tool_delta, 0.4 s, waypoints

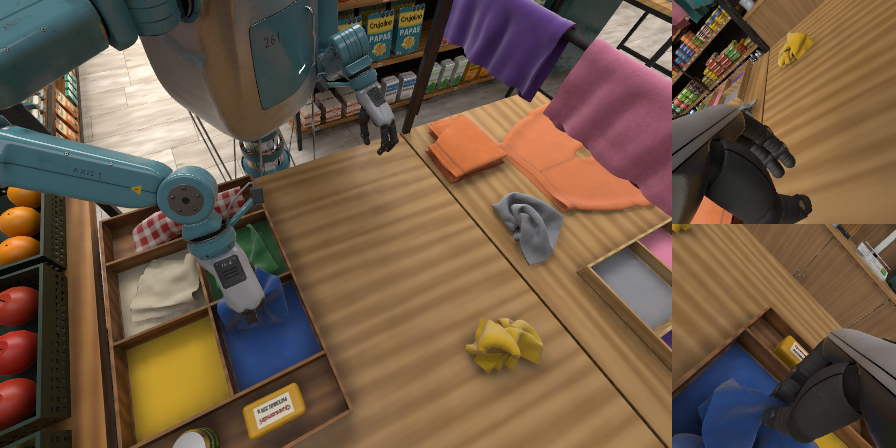R -119 520 163, 0 100 0, 46 0 -89, 0, tips 15 35 124, 19 48 125, 4 47 124. L 117 526 568, 6 100 -6, -71 9 70, 30, tips 15 -24 124, 21 -70 125, 4 -69 125. Base. Camera 1379, 3 85 53, 100 -4 0

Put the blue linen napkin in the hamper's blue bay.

R497538533500500504500t502522492i500487494m501496497 L500500500500500500501t500500500i500500500m500500500 B500500500
